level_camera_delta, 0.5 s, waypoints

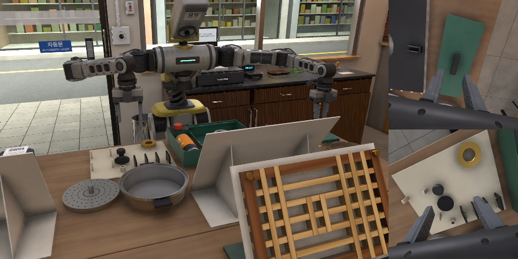R -254 406 1172, 1 100 0, 99 -1 14, 70. L 575 473 1382, 0 100 0, 97 0 24, 34. Base. Camera 564, 0 36 93, 100 1 0

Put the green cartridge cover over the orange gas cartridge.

R494500500499500501500 L500505500500500500500 B500500500
